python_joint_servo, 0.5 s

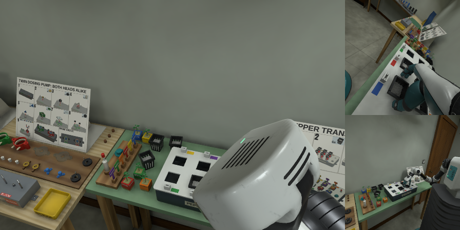R joints 1 29 127 49 -88 -19, 397 -241 101, 0 0 -100, 73 68 -1, 71, tips 15 4 124, 23 89 125, 6 92 125, -10 41 65, -21 40 59. Torso joints 424. Base. Camera -149 195 997, 71 -33 -63, -46 -89 -6
arm.servo_j([0.018, 0.511, 2.216, 0.848, -1.535, -0.335])
arm.gripper.move(0.071)
arm.move_thumb(0.015, 0.004, 0.124)
arm.move_index(0.023, 0.089, 0.125)
arm.move_middle(0.006, 0.092, 0.125)
arm.move_ring(-0.010, 0.041, 0.065)
arm.move_little(-0.021, 0.040, 0.059)
torso.move(0.424)
base.move(0.000, 0.000, 0.000)

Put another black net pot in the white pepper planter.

arm.servo_j([0.198, 0.458, 2.174, 0.733, -1.657, -0.155])
arm.gripper.move(0.070)
arm.move_middle(0.006, 0.089, 0.125)
arm.move_ring(-0.010, 0.040, 0.066)
arm.move_little(-0.021, 0.039, 0.059)
